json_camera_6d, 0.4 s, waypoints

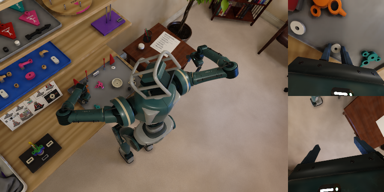R 384 -234 1691, -15 45 88, -39 -84 37, 110. L -467 39 1648, -14 45 88, 92 39 -5, 31. Base. Camera 1553, 15 -45 -88
{"right": {"position": [0.384, -0.234, 1.691], "rotation": [-0.908, 0.291, -0.300, -0.391, -0.844, 0.366], "gripper": 0.110}, "left": {"position": [-0.467, 0.039, 1.648], "rotation": [0.363, -0.803, 0.472, 0.921, 0.387, -0.049], "gripper": 0.031}, "base": [0.000, 0.000, 0.000]}

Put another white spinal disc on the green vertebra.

{"right": {"position": [0.384, -0.234, 1.691], "rotation": [-0.908, 0.291, -0.300, -0.391, -0.844, 0.366], "gripper": 0.110}, "left": {"position": [-0.466, 0.031, 1.622], "rotation": [0.357, -0.806, 0.471, 0.923, 0.381, -0.047], "gripper": 0.000}, "base": [0.000, 0.000, 0.000]}
